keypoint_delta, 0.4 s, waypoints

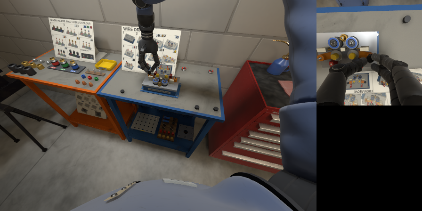R -55 411 637, 0 100 0, -94 0 34, 9, tips 0 -17 177, 15 15 178, -15 15 178. Base. Camera 536, 0 77 63, 100 0 0

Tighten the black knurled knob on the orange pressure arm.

R500500501503500527497500477t500500500i500500500m500500500 B500500500
